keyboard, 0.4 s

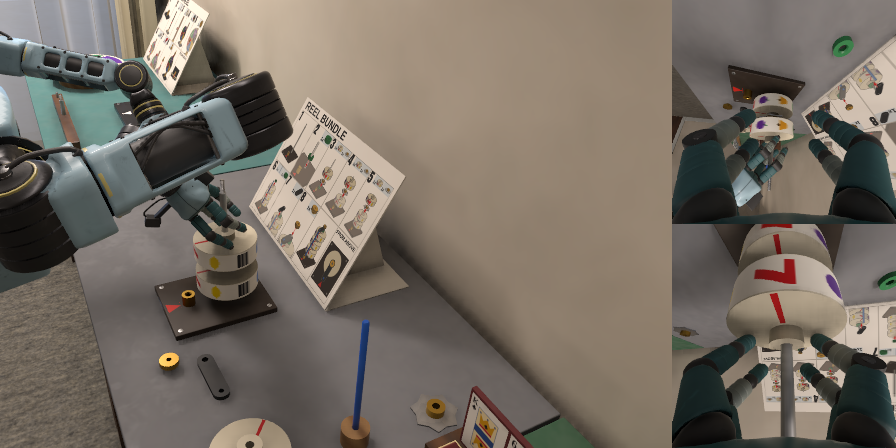R -163 600 932, 64 73 22, -31 -1 95, 56, tips 18 -37 131, 19 35 130, -19 26 130, -19 -26 130. L -281 592 1085, 48 73 -49, 71 0 70, 58, tips 18 37 131, 19 -37 131, -19 -37 131, -19 37 131. Base. Camera 768, 3 53 85, 100 -5 0

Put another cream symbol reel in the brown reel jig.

R> x43 thumb 0 9 -1 index 0 -10 -2 middle 0 -10 -1 ring 0 10 -1
